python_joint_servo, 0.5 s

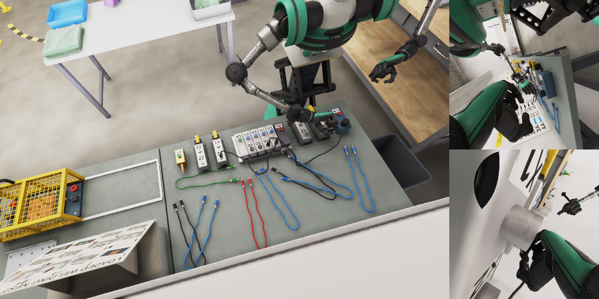R joints 21 61 -44 113 -59 23 25, 475 -102 82, 86 40 -31, -45 89 -8, 3, tips 18 34 107, 19 58 108, 6 46 62, -10 43 55, -22 42 50. L joints 38 108 -66 142 5 26 -17, 332 171 167, 80 -43 -42, 47 88 0, 12, tips 17 -28 106, 17 -66 108, 6 -44 74, -10 -40 66, -21 -39 59. Torso joints 280. Base. Camera 876 -654 992, -46 3 -89, 25 96 -9
right.servo_j([0.375, 1.060, -0.763, 1.980, -1.024, 0.405, 0.434])
right.gripper.move(0.003)
right.move_thumb(0.018, 0.034, 0.107)
right.move_index(0.019, 0.058, 0.108)
right.move_middle(0.006, 0.046, 0.062)
right.move_ring(-0.010, 0.043, 0.055)
right.move_little(-0.022, 0.042, 0.050)
left.servo_j([0.657, 1.893, -1.159, 2.480, 0.083, 0.453, -0.300])
left.gripper.move(0.012)
left.move_thumb(0.017, -0.028, 0.106)
left.move_index(0.017, -0.066, 0.108)
left.move_middle(0.006, -0.044, 0.074)
left.move_ring(-0.010, -0.040, 0.066)
left.move_little(-0.021, -0.039, 0.059)
torso.move(0.280)
base.move(0.000, 0.000, 0.000)

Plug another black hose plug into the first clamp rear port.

right.servo_j([0.358, 1.047, -0.756, 1.964, -1.015, 0.411, 0.406])
right.gripper.move(0.000)
right.move_thumb(0.018, 0.042, 0.103)
right.move_index(0.020, 0.050, 0.104)
right.move_ring(-0.010, 0.043, 0.056)
left.move_index(0.018, -0.066, 0.108)
left.move_middle(0.006, -0.043, 0.074)
left.move_ring(-0.010, -0.041, 0.065)
